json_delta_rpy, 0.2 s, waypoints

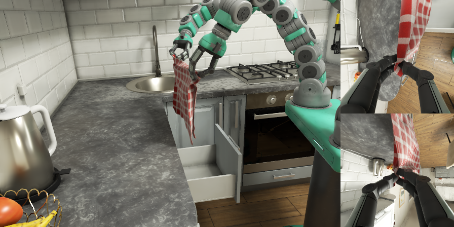R 689 -138 1122, 22 82 -53, -98 20 -9, 0, tips 0 -6 145, 12 5 147, -12 3 146. L 607 185 1116, 53 -2 -85, -82 -29 -50, 0, tips 0 9 146, 12 -3 148, -12 -4 147. Camera 598 1085 1324, 11 -93 -36, -99 -9 -6

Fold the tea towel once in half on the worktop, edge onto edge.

{"right": {"position": {"x": -1.0, "y": 0.1, "z": 0.0}, "rotation": {"roll": 0.0, "pitch": 0.1, "yaw": 0.1}, "thumb": {"thumb_x": 0.0, "thumb_y": 16.0, "thumb_z": -8.4}, "index": {"index_x": 0.0, "index_y": -13.3, "index_z": -6.5}, "middle": {"middle_x": 0.0, "middle_y": -11.6, "middle_z": -5.8}}, "left": {"position": {"x": 0.9, "y": 2.2, "z": 2.0}, "rotation": {"roll": 0.3, "pitch": -0.2, "yaw": 0.0}, "thumb": {"thumb_x": 0.0, "thumb_y": -15.4, "thumb_z": -7.3}, "index": {"index_x": 0.0, "index_y": 12.9, "index_z": -6.7}, "middle": {"middle_x": 0.0, "middle_y": 11.5, "middle_z": -5.3}}}
